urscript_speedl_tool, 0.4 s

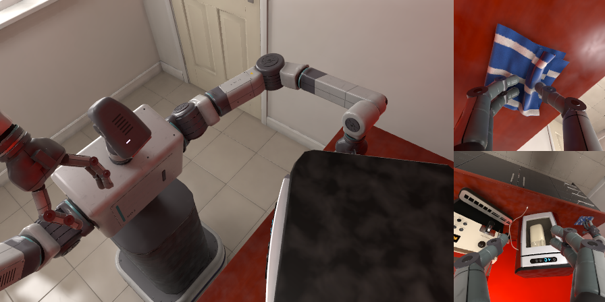R -301 506 301, 47 87 -18, 36 0 93, 69, tips 0 -44 146, 12 43 146, -12 43 147. L 313 931 641, 1 100 0, -99 1 13, 25, tips 0 17 145, 12 -25 146, -12 -24 146. Camera 1868, -7 78 62, 100 9 0

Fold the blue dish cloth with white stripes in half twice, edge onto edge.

speedl(in_tool([0.000, -0.001, 0.000, 0.00, 0.00, 0.00]), a=5) # right
rq_move(114) # right
set_thumb([0.000, 0.000, 0.000]) # right
set_index([0.000, 0.000, 0.000]) # right
set_middle([0.000, 0.000, 0.000]) # right
speedl(in_tool([0.006, -0.021, 0.022, 0.00, 0.00, 0.00]), a=5) # left
rq_move(205) # left
set_thumb([0.000, 0.000, 0.000]) # left
set_index([0.000, 0.000, 0.000]) # left
set_middle([0.000, 0.000, 0.000]) # left
